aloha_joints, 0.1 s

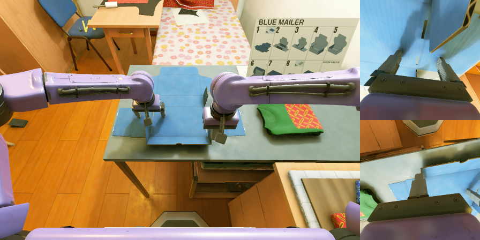R joints 121 40 61 122 -49 -85 97, 399 -116 86, 0 0 -100, 0 100 0, 0. L joints 107 32 59 100 -71 -73 87, 538 121 17, 22 0 -98, 0 100 0, 91. Torso joints 706. Base. Head 0 55. Camera 117 0 572, 58 0 -82, 0 -100 0
[1.869, 0.567, 1.038, 1.746, -1.235, -1.267, 1.520, 0.97, 2.110, 0.699, 1.059, 2.123, -0.849, -1.482, 1.699, 0.00, 0.706, 0.000, 0.000, 0.000, 0.001, 0.959]

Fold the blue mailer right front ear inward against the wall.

[1.841, 0.560, 1.033, 1.729, -1.251, -1.247, 1.498, 0.97, 2.072, 0.650, 1.077, 1.961, -0.758, -1.540, 1.595, 0.00, 0.705, 0.000, 0.000, 0.000, 0.002, 0.959]
